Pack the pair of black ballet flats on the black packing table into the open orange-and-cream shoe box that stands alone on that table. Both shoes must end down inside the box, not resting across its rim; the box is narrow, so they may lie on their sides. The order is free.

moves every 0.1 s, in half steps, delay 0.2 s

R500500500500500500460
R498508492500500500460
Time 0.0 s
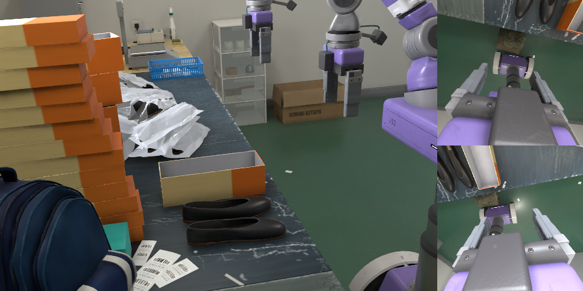C523 R527568566500600500483500599094e599497584 L562579479500600500483500599094e627489459

R495520478498500502460
R487540458494498504460
R483558440492498506460
R480570427492498508500
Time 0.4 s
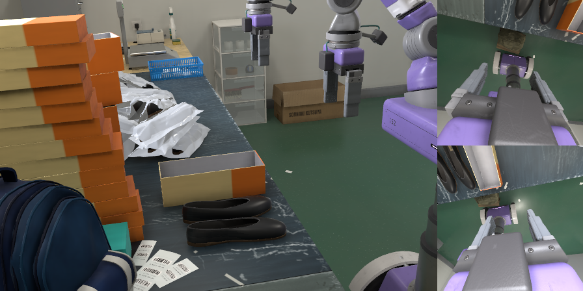C523 R526571563499600499483501599064e598498584 L562579479500600500483500599094e627489459

R480574423492498510500
R480574423490498510500
R480572423490498508500
R478572423490500508500
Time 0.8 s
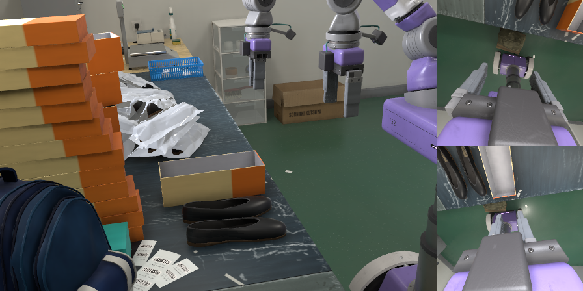C523 R522586548494600493481506598031e592501580 L562579479500600500483500599094e627489459

R478572423490500508500
R480572423490498510500
R480572425490498510500
R480572425490498508500
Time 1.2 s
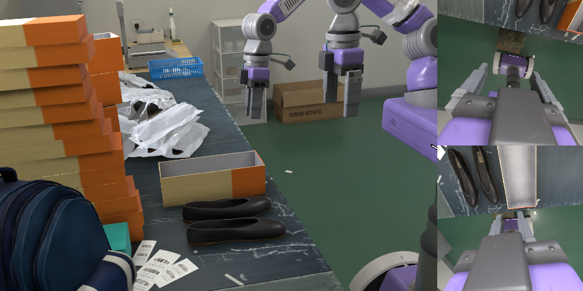C523 R518602531489598485480512597031e584509573 L562579479500600500483500599094e627489459

R478572423490498508500
R478572423492498510500
R478572423492498510500
R478572425490500510500
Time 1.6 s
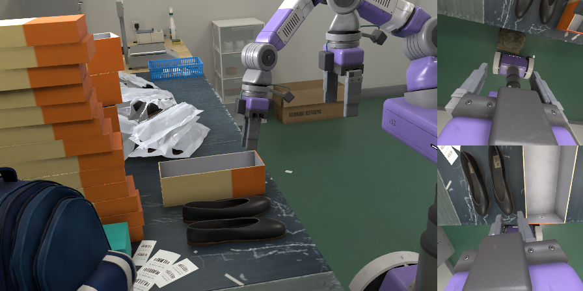C523 R514617515484596478477518596031e576519565 L562579479500600500483500599094e627489459

R480570425490500508500
R482560438492498508500
R487544454494498506500
R493524474496500504500
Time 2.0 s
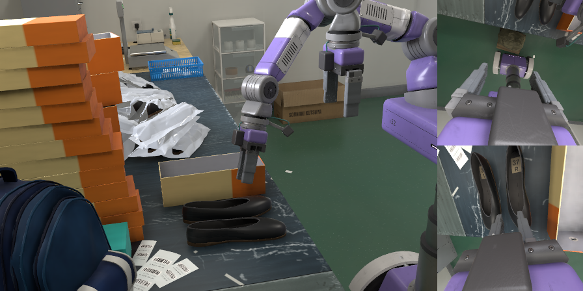C523 R509632499478594472476523594031e570532554 L562579479500600500483500599094e627489459

R496508490
hold
hold
hold
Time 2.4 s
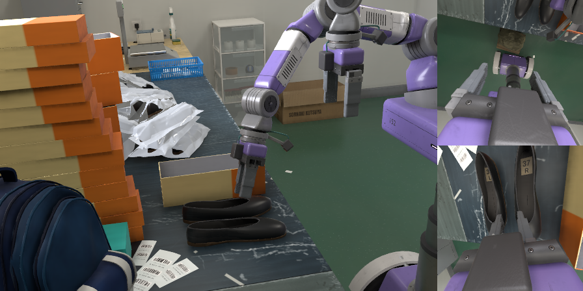C523 R508637494476592470475524594031e569538550 L562579479500600500483500599094e627489459

R486508504500500502500
R474516505500500504500
R466528505500502504500
R464534501498502506500
R476536495
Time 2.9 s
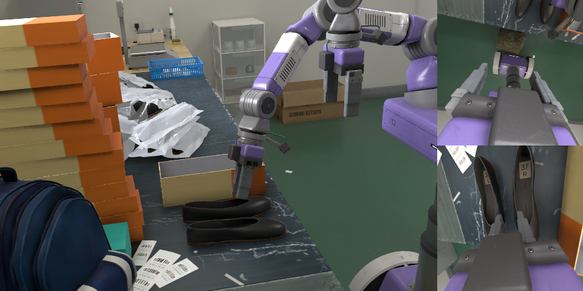C523 R505639494475592470474524594031e568541550 L562579479500600500483500599094e627489459

R488534494
R494530492
R496526492
R498516496
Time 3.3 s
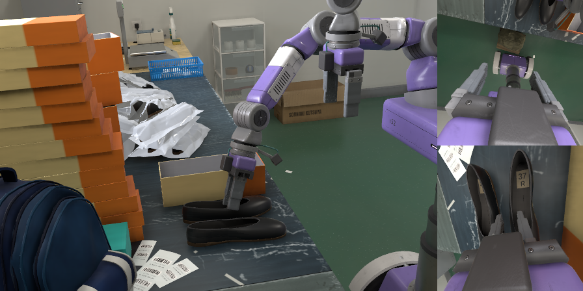C523 R500646494473591469475524594031e566550548 L562579479500600500483500599094e627489459

hold
hold
hold
R500500498500500500469
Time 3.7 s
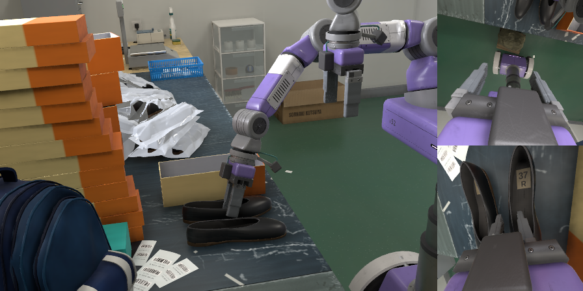C523 R499650493473591469475524594031e566554547 L562579479500600500483500599094e627489459

hold
hold
hold
hold
hold
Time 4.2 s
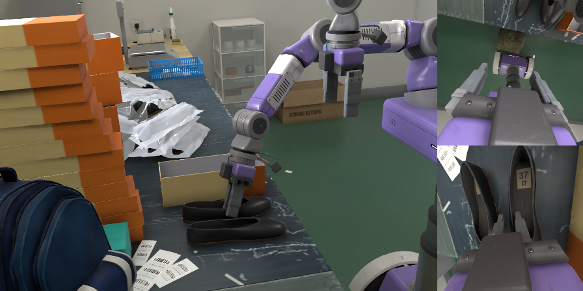C523 R499650493473591469475524594016e566554547 L562579479500600500483500599094e627489459

R500498500
R500484500
R500462500502502500500
R500436502
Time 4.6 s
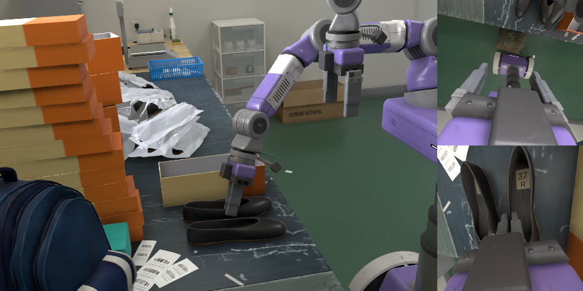C523 R500649493473591469475524594009e566554547 L562579479500600500483500599094e627489459

R500416504504502500500
R498408510504504500500
R493412522504504500500
R485436550506504500500e507458532
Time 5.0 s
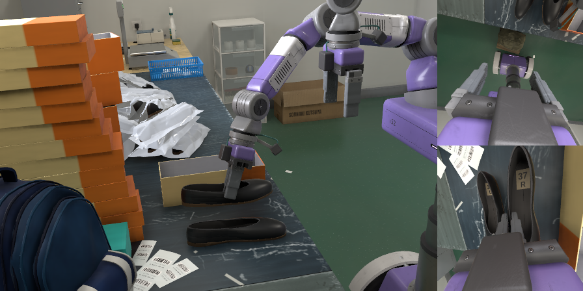C523 R499635493472591471476522594009e568544547 L562579479500600500483500599094e627489459

R478462575506506500500e501474546
R474486593506506500500
R472496597506504500500
R472502599506504500500
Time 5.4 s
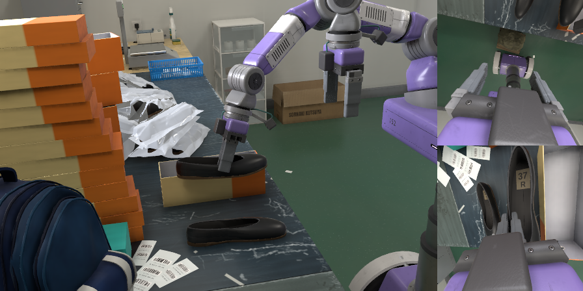C523 R496623505470592476480519596009e569534554 L562579479500600500483500599094e627489459

R474502593506506502500
R478500573
R487500550504502500500
R493500524
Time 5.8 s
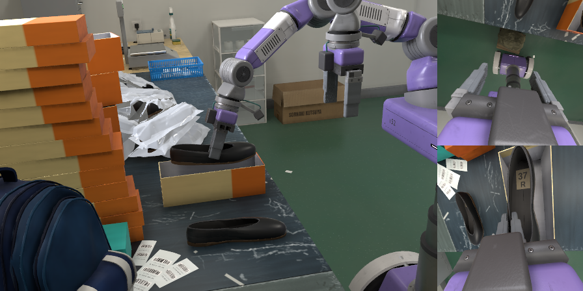C523 R490623526469593480483515597009e569534564 L562579479500600500483500599094e627489459

hold
R500500500
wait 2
R500514500
R500532502
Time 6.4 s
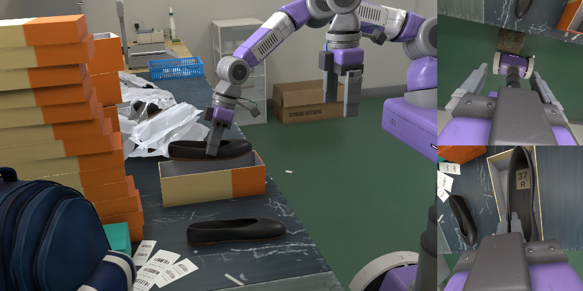C523 R488624530469593482483514598009e568534567 L562579479500600500483500599094e627489459

R500554504498500500500
R498564504
R500568504
R500562504
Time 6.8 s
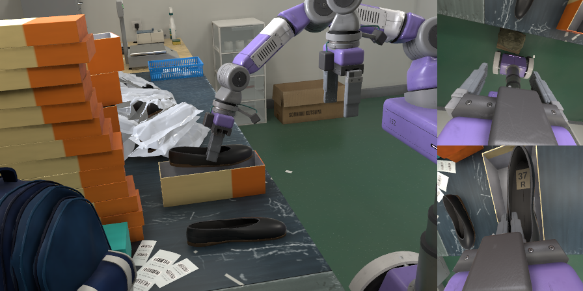C523 R488630531469593481483514598009e567538567 L562579479500600500483500599094e627489459

R500552504
R500540506
R498530506
R498522504
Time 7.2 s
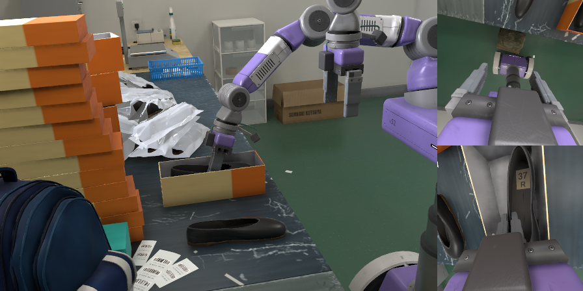C523 R488644531469593481483515598009e565548566 L562579479500600500483500599094e627489459

R500512502
R500502502
R502500500
hold
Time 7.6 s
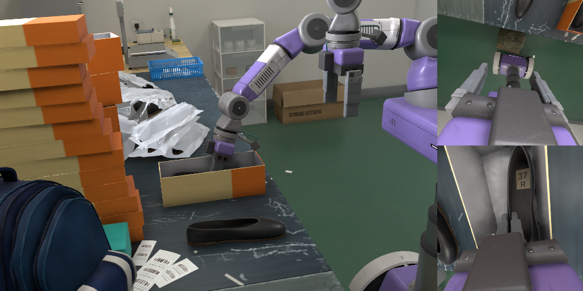C523 R488649532469593481483515598009e564552566 L562579479500600500483500599094e627489459

R500500500498500500522
hold
R500500500500500500500
hold
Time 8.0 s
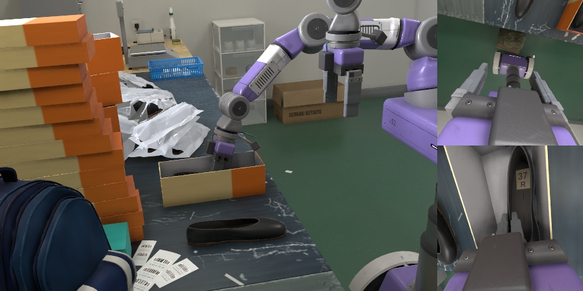C523 R488649532469593480483515597009e564552566 L562579479500600500483500599094e627489459

hold
hold
hold
hold
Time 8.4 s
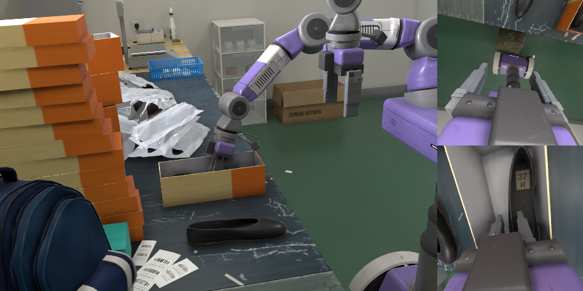C523 R488649532469593480483515597031e564552566 L562579479500600500483500599094e627489459

Re500504508
Re500510518
Re499516526
Re499518526
Re501518526
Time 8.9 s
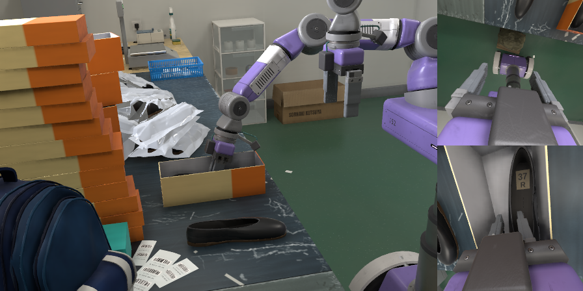C523 R488649532469593480483515597031e564553568 L562579479500600500483500599094e627489459

Re499522524
Re501524526
Re501528526
R502490502
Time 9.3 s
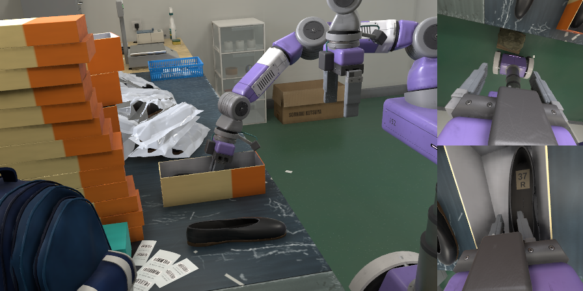C523 R488649532469593480483515597031e564557573 L562579479500600500483500599094e627489459

R502474506e504490520
R502446508e505466522
R508422514502500500500e509442526
R512408504504500500500
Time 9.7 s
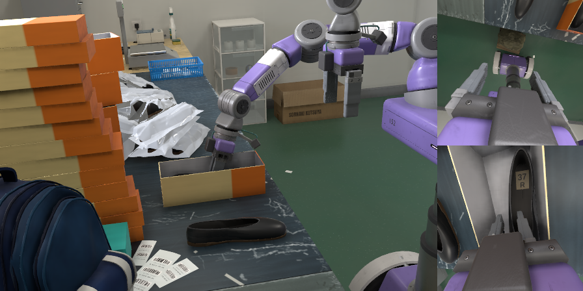C523 R488646533468593480483515597031e565559578 L562579479500600500483500599094e627490459

R518414486506502500500
R525442455510502500500
R532480425518504502500
R534508405522506505500e494484408
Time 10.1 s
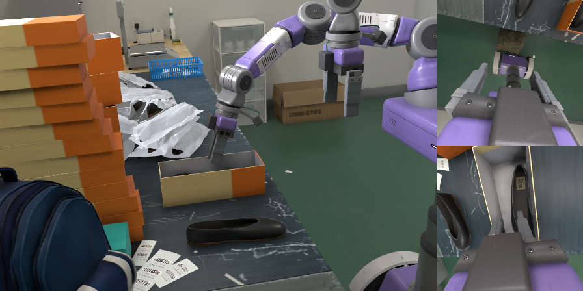C523 R491629533468593483484513598031e567545581 L562579479500600500483500599094e627489459

R534514399522506505500
R536516401522506505500
R536516401522506505500
R536524401522504505500
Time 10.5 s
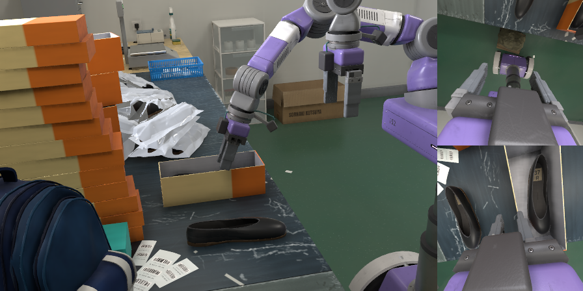C523 R498628515465594497487498599031e567540564 L562579479500600500483500599094e627490459

R534534403520504504500
R530536419518504504500
R521532443514504502500
R513522466
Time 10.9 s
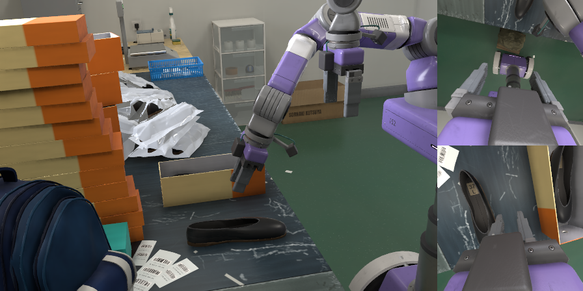C523 R506633494462592513491482598031e569546539 L562579479500600500483500599094e627489459

hold
R500502498500500502500
hold
hold
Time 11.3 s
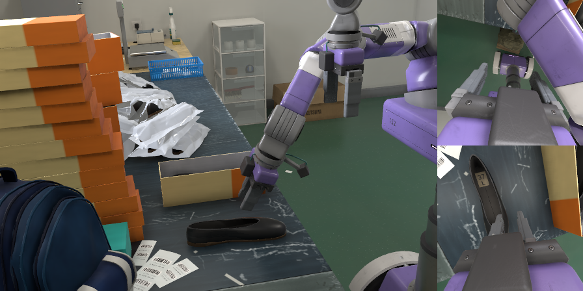C523 R509638485462590520493476597031e573554528 L562579479500600500483500599094e627489459

hold
hold
R490506494500498502500e496524496
R478516485500496504500e502542492
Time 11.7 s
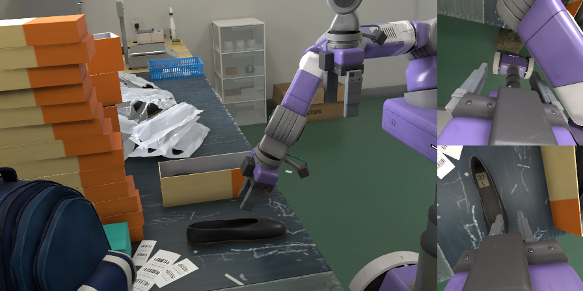C523 R509638485461590520494476597031e573553528 L562579479500600500483500599094e627489459

R472528483500496506500e506558484 Le500500500
R472534487500498506500
R480536498
R486532502
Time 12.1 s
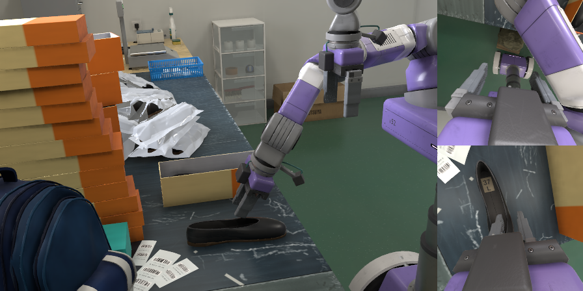C523 R504642483458589519492476597031e574561526 L562579479500600500483500599094e627489459

R492530506500498502500
R494524506
R496514504
hold
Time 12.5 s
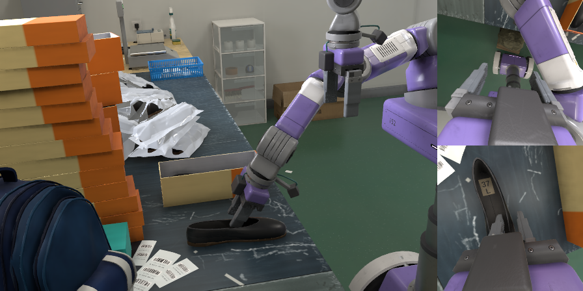C523 R502648483457588519492476597031e576570523 L562579479500600500483500599094e627489459

hold
hold
R500500500500500500469
hold
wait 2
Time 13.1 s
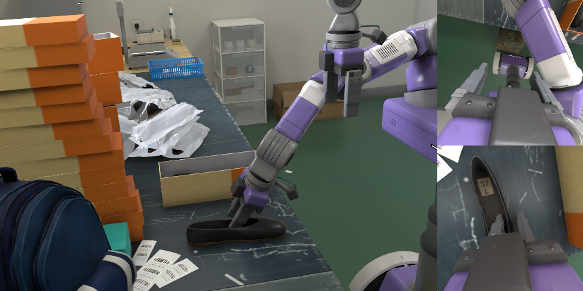C523 R501650484456588518492476597031e576572523 L562579479500600500483500599094e627489459

hold
hold
hold
hold
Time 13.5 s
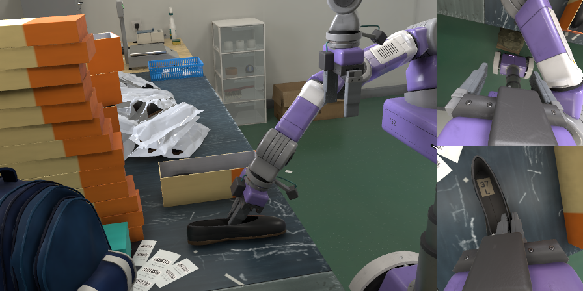C523 R501649484456588519492475597010e576572523 L562579479500600500483500599094e627489459

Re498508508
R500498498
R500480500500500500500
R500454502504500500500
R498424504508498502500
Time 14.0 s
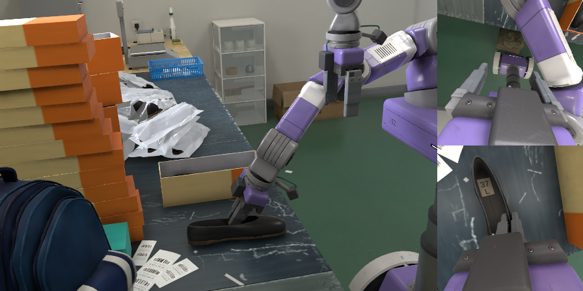C523 R501649484456588519492475597010e576573523 L562579479500600500483500599094e627489459

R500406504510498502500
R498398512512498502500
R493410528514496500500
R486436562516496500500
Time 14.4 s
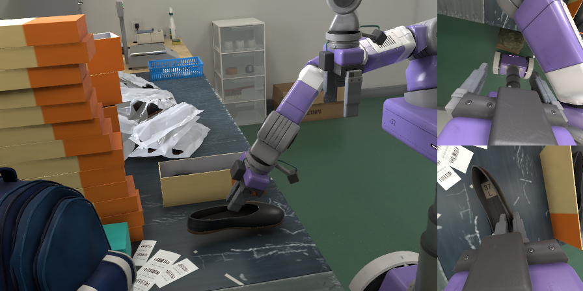C523 R501635484455586522491471595016e574562525 L562579479500600500483500599094e627489459

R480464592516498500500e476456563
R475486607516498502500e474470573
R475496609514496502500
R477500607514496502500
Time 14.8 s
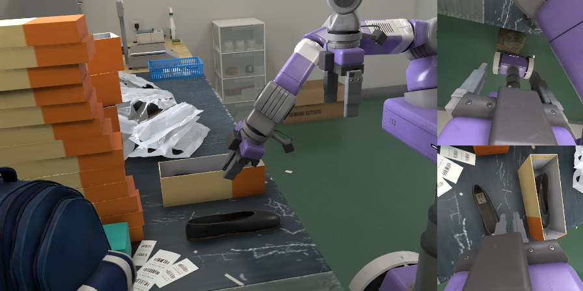C523 R499621496453583531489460591015e571549534 L562579479500600500483500599094e627489459

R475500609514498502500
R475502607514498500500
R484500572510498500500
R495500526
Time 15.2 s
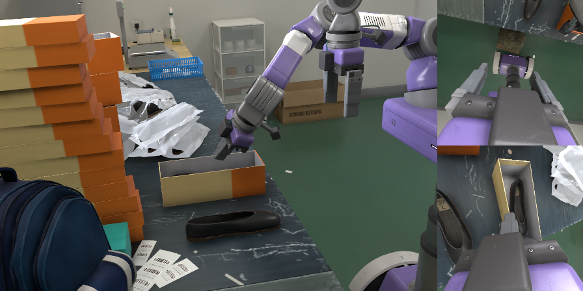C523 R493620519451578538488451586000e567544549 L562579479500600500483500599094e627489459

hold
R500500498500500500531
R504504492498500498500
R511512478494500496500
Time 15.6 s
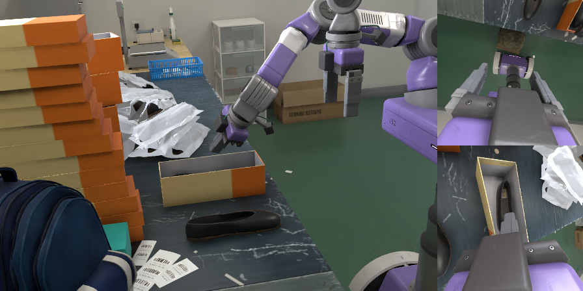C523 R491620528450577541487447584000e567542553 L562579479500600500483500599094e627489459

R519524454490502494500
R530534431484504492500
R534540417480504490500
R536544415478504487500
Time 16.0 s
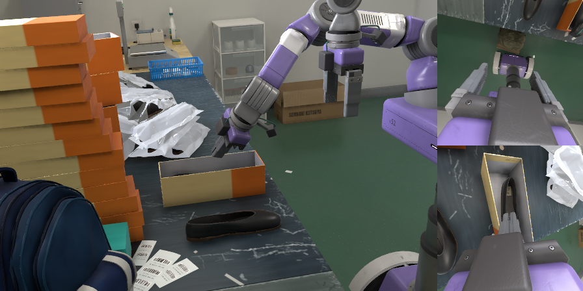C523 R493623524453579538486451586010e567544551 L562579479500600500483500599094e627489459

R538544415478502487500
R538542415478502489500e503534472
R532534429482502492500e503532476
R521526451488502494500
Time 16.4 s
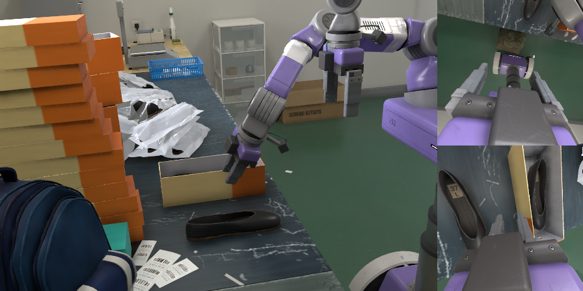C523 R501632506461588526485465593031e567550544 L562579479500600500483500599094e627489459

R511514472492502496500
R504506488
hold
hold
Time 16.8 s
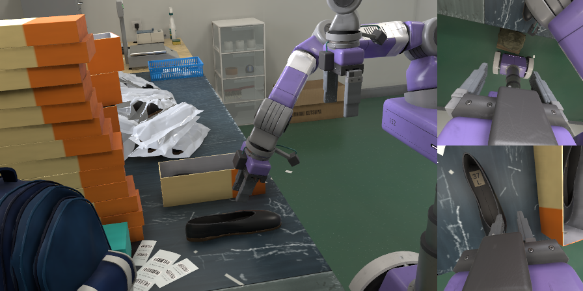C523 R506637495466592518485475596031e568555539 L562579479500600500483500599094e627489459

hold
R490506492500498502500
R480514484500496502500
R475526477500496504500
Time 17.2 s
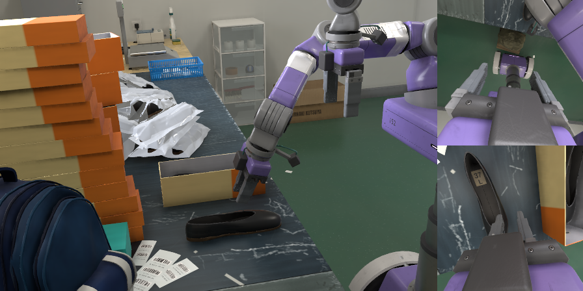C523 R506638494466592518485476596031e568555539 L562579479500600500483500599094e627489459

R472532479500496504500
R478536489500496504500
R486534500
R492530506
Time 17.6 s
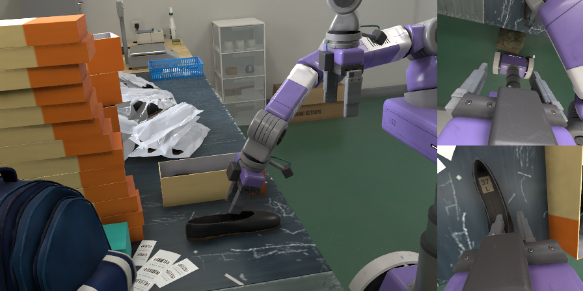C523 R501643490463592517483476595031e571564532 L562579479500600500483500599094e627489459

R494524508
R496514504
hold
hold
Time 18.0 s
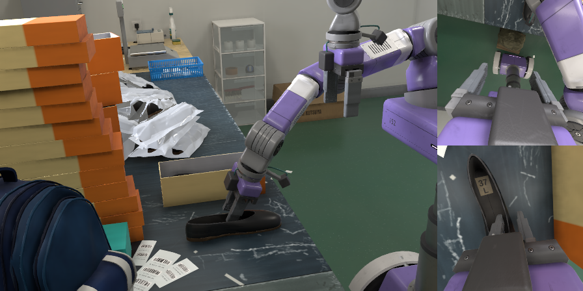C523 R499649491462591516482476595031e572570530 L562579479500600500483500599094e627489459

hold
R500500500500500500469
hold
hold
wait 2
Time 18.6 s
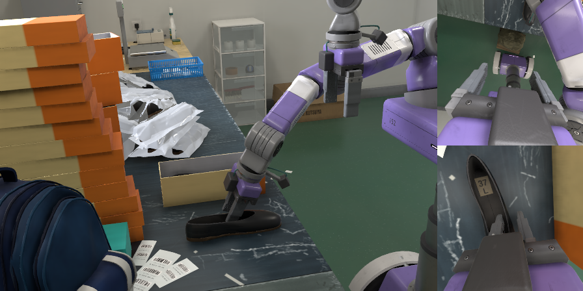C523 R499650491462591516482476595026e572570530 L562579479500600500483500599094e627489459

hold
R500492500
R500476500502500500500
R500450502506500500500
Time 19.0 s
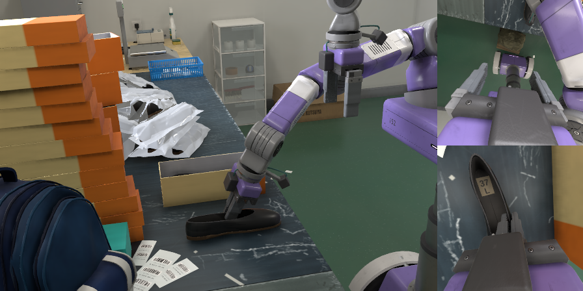C523 R499649491462591516482476595010e572570530 L562579479500600500483500599094e627489459

R500424502508500502500
R500408504510500502500
R500406508510502502500
R495416526512502502500e494454512
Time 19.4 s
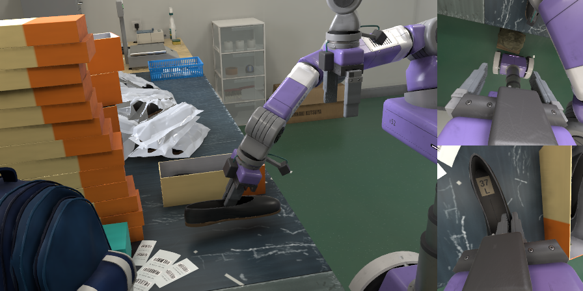C523 R499637491461590520482471594010e571563531 L562579479500600500483500599094e627489459

R489434556516502502500
R484458580516502502500
R480480596516500502500
R480496602514500502500
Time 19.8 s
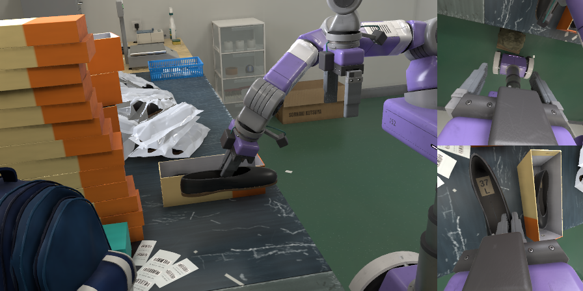C523 R497621499460587530484461591010e570552534 L562579479500600500483500599094e627489459

R480500602514502502500e487486560
R480500602514502502500
R480500600514500502500
R482498586512500502500
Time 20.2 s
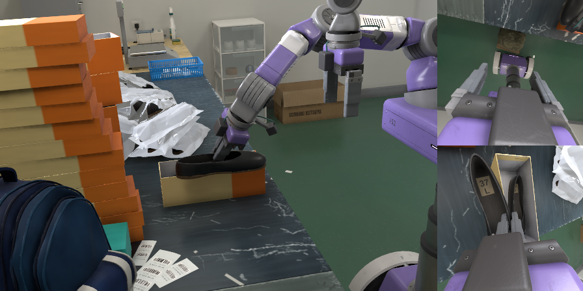C523 R493620521458582539485452586010e567546546 L562579479500600500483500599094e627489459

R488498562510502500500
R493500536
R498498516502500500500
R500498504
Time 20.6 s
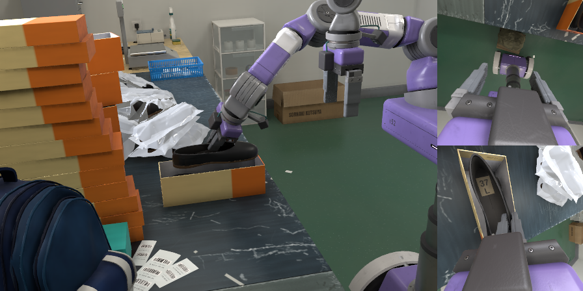C523 R490620537457578546486445582010e566544555 L562579479500600500483500599094e627489459

hold
hold
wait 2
R500516498502500502500
R500534496
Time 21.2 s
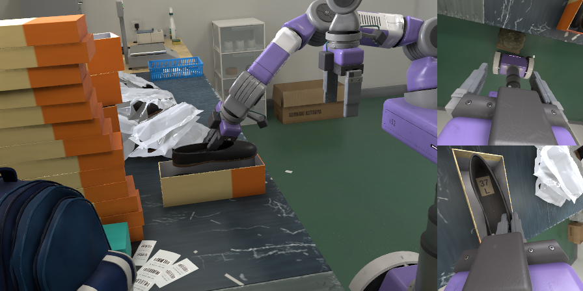C523 R489620538457578546486444582010e566544556 L562579479500600500483500599094e627489459

R500550494502500502500
R500558492502500502500
R500554492
R500540494
